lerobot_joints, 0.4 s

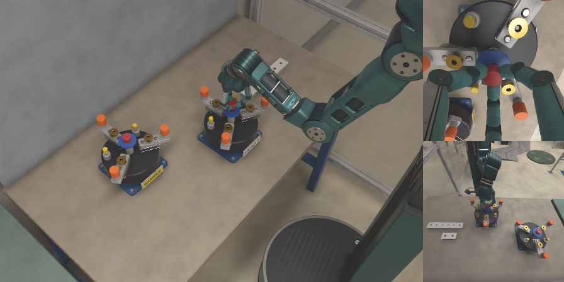R joints 0 16 107 -25 -91 -147, 500 -42 177, 0 0 -100, -76 65 0, 18, tips 0 -18 151, 15 9 152, -15 9 152. Torso joints 796. Camera 120 824 1221, 28 -53 -80, -88 -48 1
{"j1.pos": -0.4, "j2.pos": 16.0, "j3.pos": 107.4, "j4.pos": -24.5, "j5.pos": -90.9, "j6.pos": -146.9, "grip.pos": 12, "thumb_x.pos": 0.0, "thumb_y.pos": -17.9, "thumb_z.pos": 151.4, "index_x.pos": 14.8, "index_y.pos": 8.5, "index_z.pos": 152.1, "middle_x.pos": -15.3, "middle_y.pos": 8.8, "middle_z.pos": 151.9, "t1.pos": 796.5}

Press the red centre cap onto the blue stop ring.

{"j1.pos": -0.5, "j2.pos": 15.6, "j3.pos": 106.7, "j4.pos": -24.6, "j5.pos": -89.9, "j6.pos": -146.4, "grip.pos": 13, "thumb_x.pos": 0.0, "thumb_y.pos": 9.7, "thumb_z.pos": 133.9, "index_x.pos": -19.2, "index_y.pos": -11.4, "index_z.pos": 124.0, "middle_x.pos": 19.0, "middle_y.pos": -10.8, "middle_z.pos": 123.7, "t1.pos": 796.5}
